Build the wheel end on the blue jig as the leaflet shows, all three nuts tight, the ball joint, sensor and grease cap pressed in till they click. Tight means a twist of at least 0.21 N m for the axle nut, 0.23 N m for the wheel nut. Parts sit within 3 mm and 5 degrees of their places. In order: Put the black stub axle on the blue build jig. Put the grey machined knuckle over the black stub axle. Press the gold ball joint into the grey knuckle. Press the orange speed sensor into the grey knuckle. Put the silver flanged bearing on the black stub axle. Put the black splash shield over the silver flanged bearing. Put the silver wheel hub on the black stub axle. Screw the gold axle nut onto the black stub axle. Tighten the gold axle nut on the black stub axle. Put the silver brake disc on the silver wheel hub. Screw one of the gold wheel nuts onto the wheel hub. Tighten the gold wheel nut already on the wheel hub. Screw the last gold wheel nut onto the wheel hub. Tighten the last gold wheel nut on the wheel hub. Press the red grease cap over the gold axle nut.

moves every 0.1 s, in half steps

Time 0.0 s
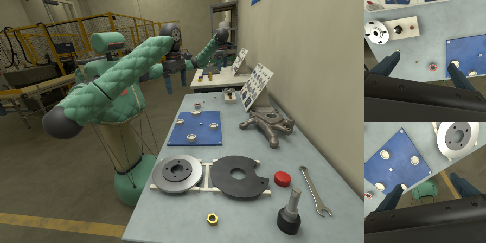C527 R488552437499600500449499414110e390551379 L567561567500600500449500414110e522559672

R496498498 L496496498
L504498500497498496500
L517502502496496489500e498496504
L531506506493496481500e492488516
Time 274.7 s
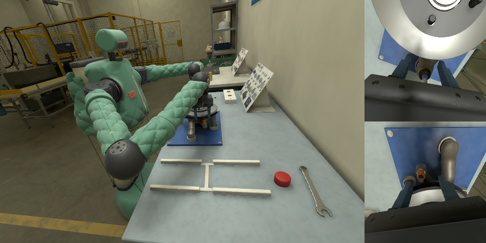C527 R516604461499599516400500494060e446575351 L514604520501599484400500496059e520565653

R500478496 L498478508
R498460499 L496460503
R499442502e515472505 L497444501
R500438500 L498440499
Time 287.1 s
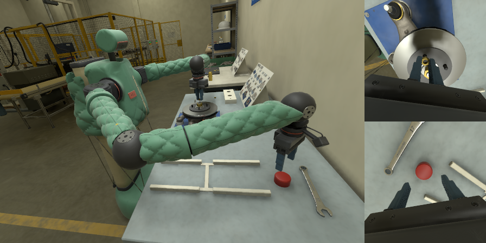C527 R578610367499600500419500442072e452567354 L517591501500600500577500437016e532549625

L496504503
L496504503
L499504502
L499502502
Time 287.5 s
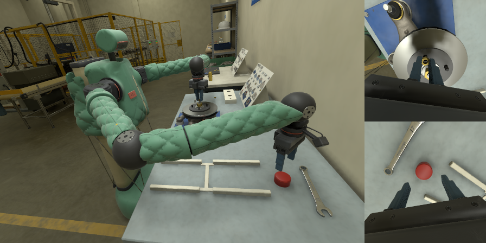C527 R578610367499600500419499442072e452567354 L516592501501600500577500437016e532549625

L498500504
L496500503
hold
L497500501
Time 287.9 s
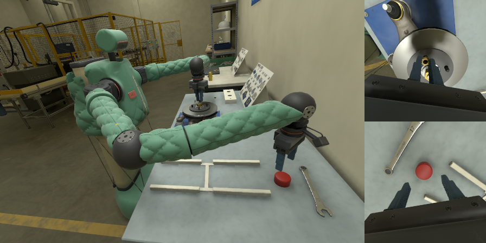C527 R578610367499600500419500442072e452567354 L516593501500600500577500437016e532550625

L499500502
L499502502
hold
L496502503
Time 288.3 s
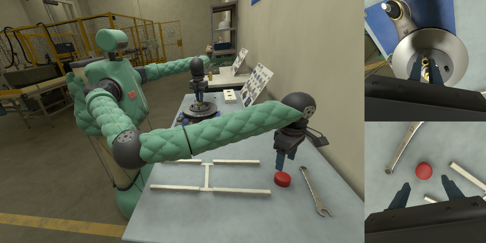C527 R578610366499600500419500442072e452567354 L516593501500600500577500437016e532550625

hold
L498496504
hold
hold
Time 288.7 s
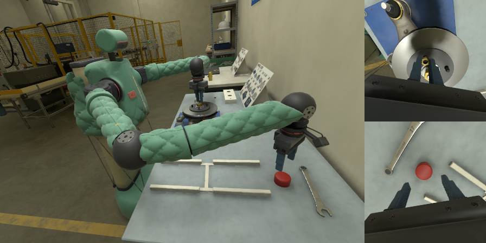C527 R578611366499600500419499442072e452567354 L516594501500600500577500437016e532550625

hold
L499498502
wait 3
L497498501
hold
hold
L497498501
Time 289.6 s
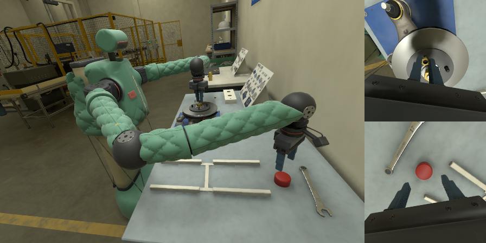C527 R578611367499600500419499442072e452567354 L516594501500600500577500437016e532550625

L497500501
hold
L498500504
L498500504
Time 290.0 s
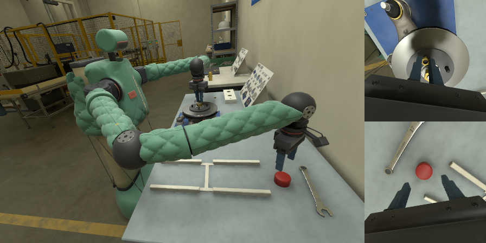C527 R578611367499600500419500442072e452567354 L516594501500600500577500437016e532550625

L499502502
hold
L496500503
L496500503
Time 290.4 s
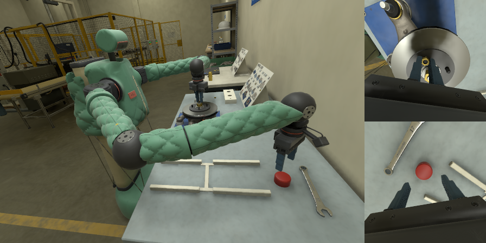C527 R578611367499600500419500442072e452567354 L516595501500600500577500437016e533551625

hold
L499500502
hold
L498500504
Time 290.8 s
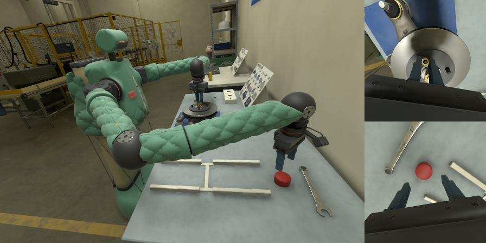C527 R578610367499600500419500442072e452567354 L516595501500600500577500437016e533551625

hold
L498500504
L498500504
L498502504
L498498504
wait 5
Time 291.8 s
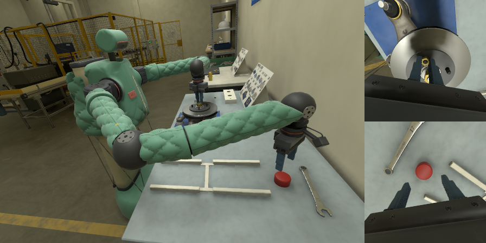C527 R578611367499600500419500442072e452567354 L516596501500600500577500437016e532552625

L498498504500504500500
L498498504500520500500
L498500504500538500500
L498500504500558500500
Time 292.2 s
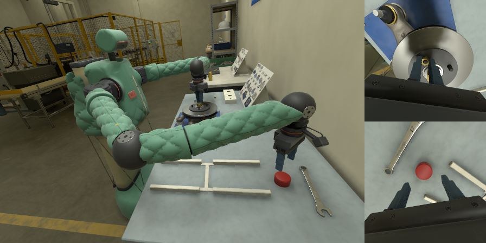C527 R578610367499600500419500442072e452567354 L516596501500600500563500422016e532552625

L498500504500570500500
L499500502500574500500
L499500502500576500500
L499500502500578500500
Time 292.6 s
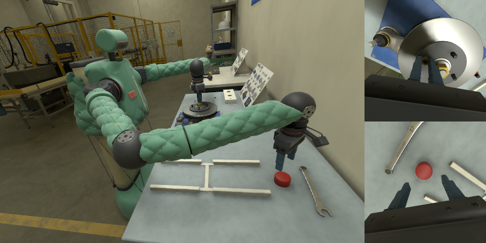C527 R578610367499600500419500442072e452567354 L516596501500600500512500401016e533554625

L499500502500578500500
L499500502500576500500
L499500502500576500500
L499500502498578499500
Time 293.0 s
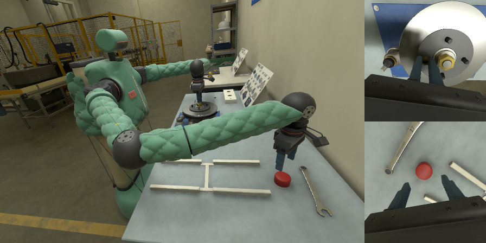C527 R578610367499600500419500442072e453567354 L517596501500600500457500410016e533556624

L499500502498576499500
L499500502500576500500
L499500502500578500500
L499500502500578500500
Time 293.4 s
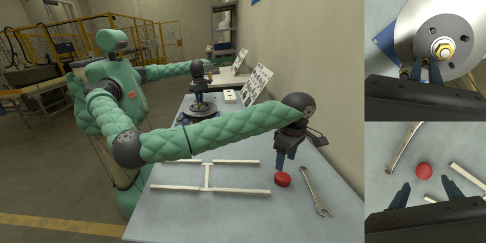C527 R578610367499600500419500442072e453567354 L517596501500600500415500447016e533558624

L499500502500576500500
L499500502498578499500
L499500502498578499500
L497500501500578500500
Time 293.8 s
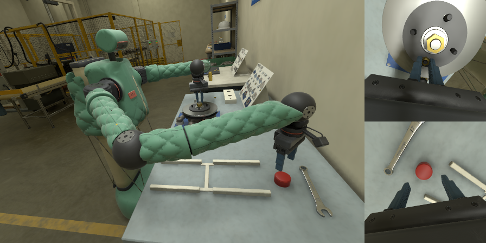C527 R578611367499600500419499442072e452567354 L517596501500600499400500502016e533560624

L497500501501576498500
L497500501498574499500
L497500501500576500500
L497500501500576500500
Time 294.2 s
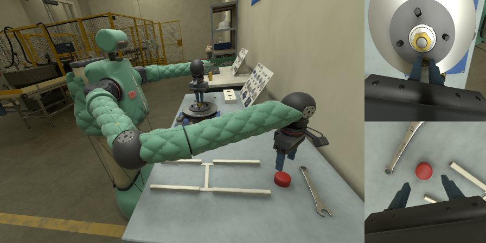C527 R578610367499600500419499442072e452567354 L517596501500600500416500555016e533561624

L497498501498576499500
L497500501498578499500
L497500501500578500500
L497500501500576500500
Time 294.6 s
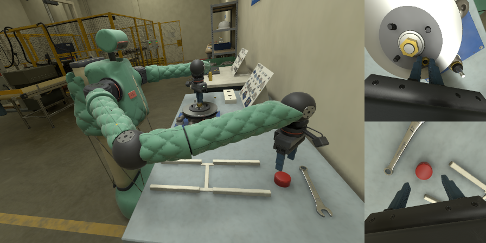C527 R578610367499600500419500442072e452567354 L517596500500600500460500592016e533563623

L497500501498574499500
L497500501500576500500
L497500501500578500500
L497500501498576499500
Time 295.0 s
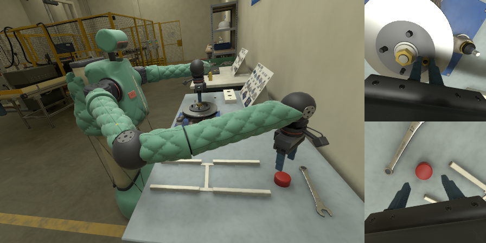C527 R578610367499600500419500442072e452567354 L517596500500600500516500599016e533564623

L497500501500576500500
L497500501500576500500
L497500501498576499500
L496500503500574500500
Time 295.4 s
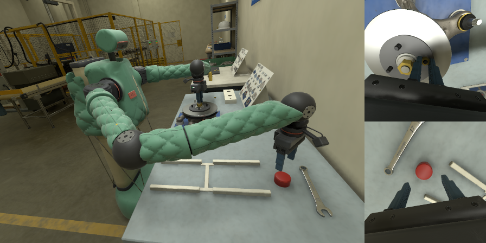C527 R578610367499600500419500442072e452567354 L516596500500600500566500575016e533565623

L496500503500570500500
L496500503500562500500
L496500503500548500500
L496500503500534500500
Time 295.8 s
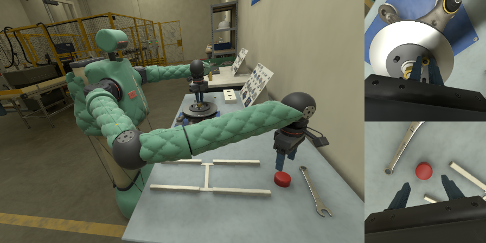C527 R578611367499600500419499442072e452567354 L516596500500600500591500541016e533566623

L496500503500520500500
hold
L496500503500502500500
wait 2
L498498504
hold
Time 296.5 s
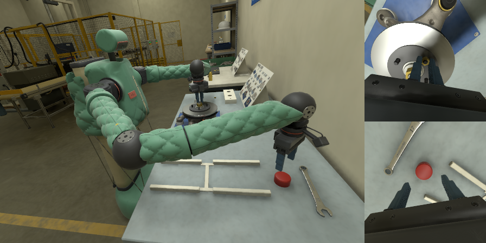C527 R578611366499600500419500442072e452567354 L516596500500600500593500536016e533566623

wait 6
L498498504500500500515
L498498504500500500508
hold
hold
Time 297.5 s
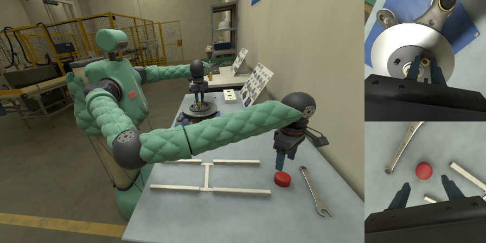C527 R578610367499600500419499442072e452567354 L516596501500600500593500536024e533566623

L499496502
L499490502e501488498
L499484502500496500500e502470501
L496488503499480502500e500464504
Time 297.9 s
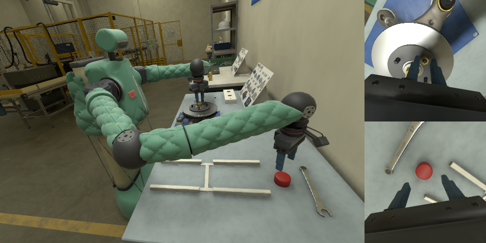C527 R578610367499600500419500442072e452567354 L517595501500600500593500537024e533562623

L496494503499458502500
L498496504500430500500
L499498502500410500500e502500496
L499498502500402500500
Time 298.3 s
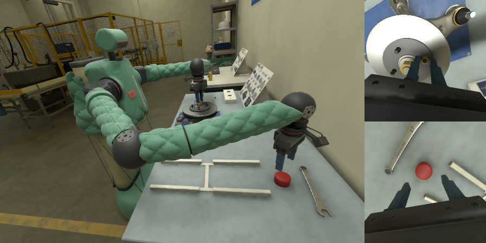C527 R578610367499600500419500442072e452568354 L516594501500600500565500576024e533559624

L497496501500402500500
L497494501500402500500
L496498503500402500500e500496496
L498500504500400500500
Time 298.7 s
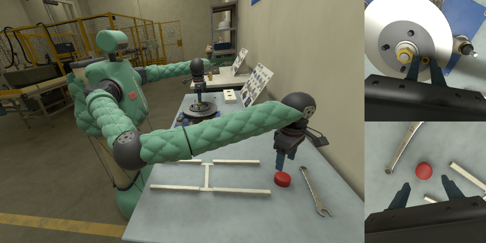C527 R578611367499600500419499442072e452568354 L517594500499600500496500600024e533557624

L499498502500400500500
L497502501502400501500e503502495
L499496502500402500500
L499496502500402500500
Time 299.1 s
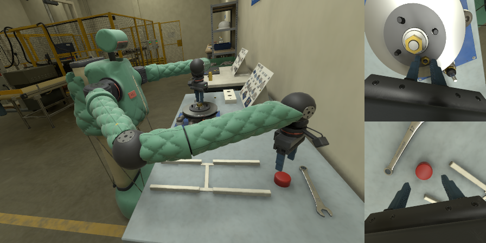C527 R578611367499600500419499442072e452568354 L517595500499600500429500571024e533556624

L498494504500398500500e500494500
L496496503500398500500
L496496503500400500500
L499498502500402500500
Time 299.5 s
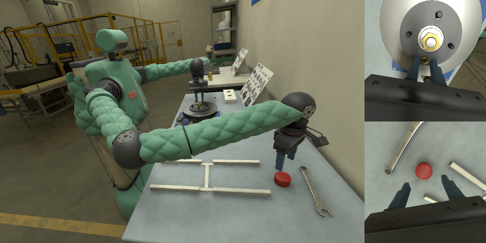C527 R578610367499600500419500442072e452567354 L517594501500600500400500503024e533554625

L499498502500400500500e501496498
L499498502500400500500
L498496504500398500500
L496498503500400500500e501498498
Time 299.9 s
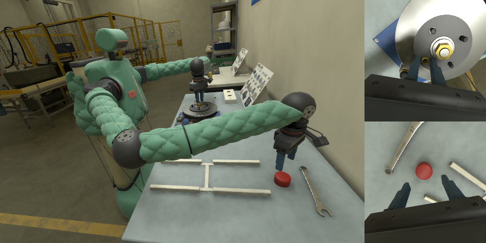C527 R578611367499600500419500442072e452567354 L517594501500600500425500433024e533552625

L499498502500402500500
L499496502500402500500e500492500
L499496502500400500500
L497496501500400500500
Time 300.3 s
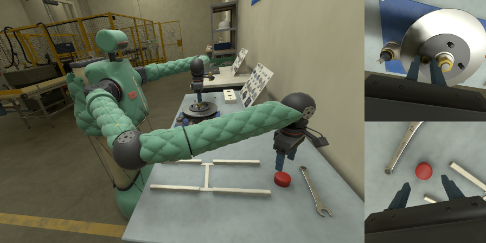C527 R578611367499600500419499442072e452568354 L517594501500600500491500400024e532549625

L497496501500402500500
L496498503500402500500e501494498
L498498504500406500500
L498498504500424500500
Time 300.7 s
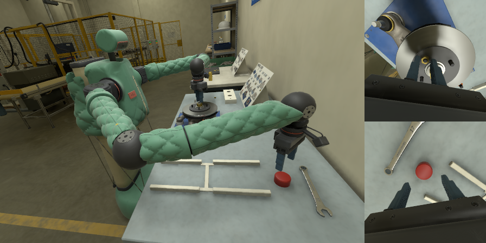C527 R578610367499600500419500442072e452567354 L516594501500600500560500420024e532547625

L497500501500450500500
L497504501498474499500
L497508501
L498504504
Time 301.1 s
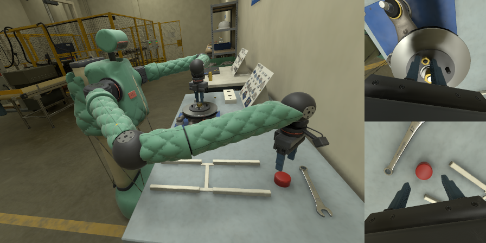C527 R578611367499600500419499442072e452567354 L516596501500600500577500437024e532547626

L498500504500500500500
hold
hold
L499498502500500500497
hold
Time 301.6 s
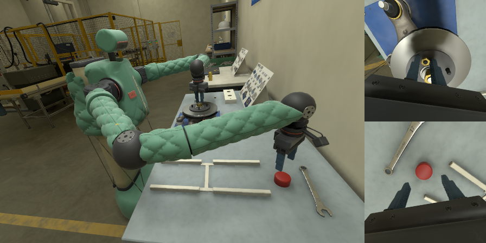C527 R578610367499600500419500442072e452567354 L516596501500600500578500437024e532547626

hold
L496496503500500500497
hold
L499496502500500500497
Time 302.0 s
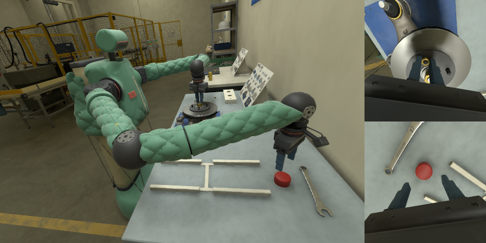C527 R578611367499600500419499442072e452567354 L516596501500600500578500437018e532547626

hold
L496498503500500500497
hold
hold
L498498504500504500500
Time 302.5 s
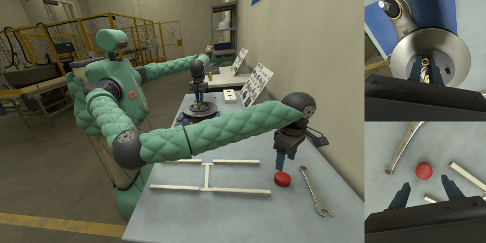C527 R578611367499600500419499442072e452567354 L516596501500600500577500437016e532547625

L499498502500518500500
L499498502500536500500
L499498502500564500500e503508495
L499498502500586500500
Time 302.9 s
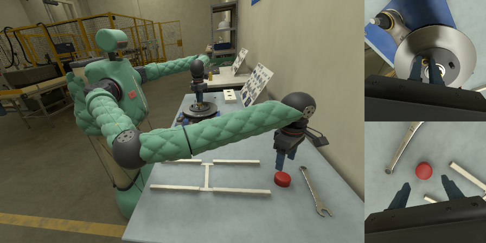C527 R578610367499600500419500442072e452567354 L516596501500600500550500413016e532548625

L499498502500596500500
L499498502500598500500
L499498502500598500500e503514495
L499498502500600500500
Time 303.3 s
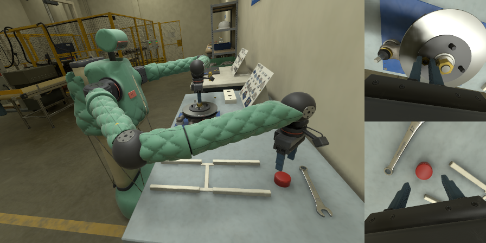C527 R578610367499600500419499442072e452567354 L517596501500600500478500402016e532550625

L499498502500598500500
L499496502500600500500
L500496500500600500500e503512495
L500496500500598500500
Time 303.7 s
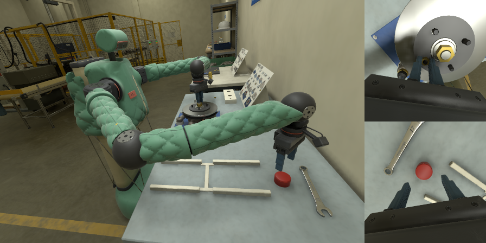C527 R578611367499600500419499442072e452567354 L517596501500600501418500443016e533552625

L500496500500596500500
L500496500499600502500e502510496
L500496500497598501500
L500496500498598499500
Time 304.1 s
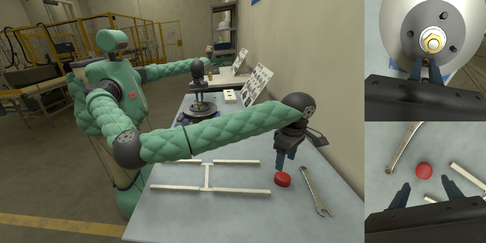C527 R578611367499600500419499442072e453568354 L517596501499600500401499513016e533554625

L500496500498598499500
L500498500498598499500
L500498500498598499500e502508496
L500498500498598499500
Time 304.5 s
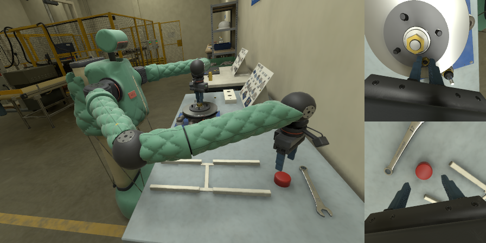C527 R578610367499600500419500442072e452568354 L517596500499600501436499577016e533555624

L499498502498600499500
L499498502498598499500
L499498502500596500500
L499498502500596500500e502510496
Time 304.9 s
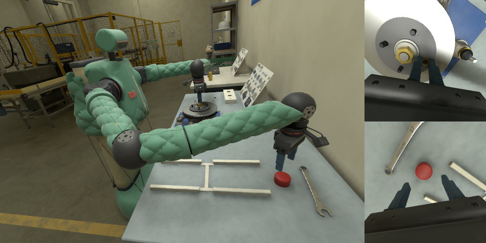C527 R578611366499600500419499442072e452567354 L517596500500600501504499600016e533557624

L499498502498600499500
L499496502498598499500
L499496502498600499500e500508496
L499496502500596500500
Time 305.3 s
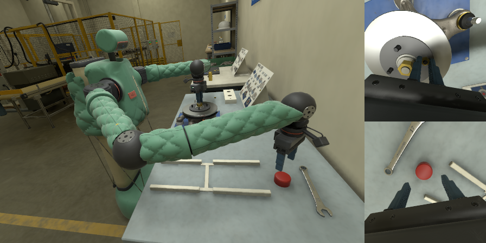C527 R578610367499600500419499442072e452567354 L516596500500600500570500571016e533558624

L499496502500578500500
L499496502498556499500
L499496502498538499500
L499496502500526500500
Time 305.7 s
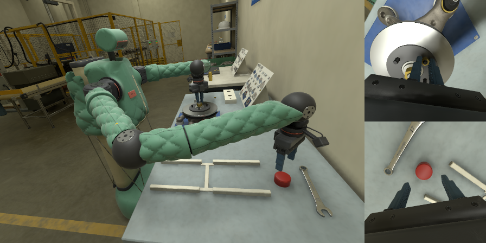C527 R578611367499600500419499442072e452567354 L516596501500600500592500538016e533559624

hold
hold
L499496502500500500507
hold
hold
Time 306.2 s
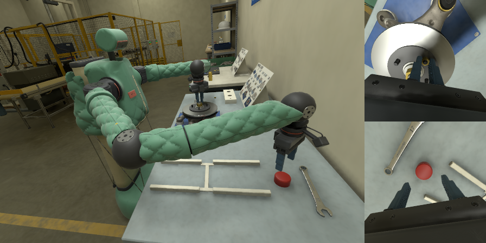C527 R578610367499600500419500442072e452567354 L516596501500600501594500535018e533559624

hold
hold
L498494504
L498486504
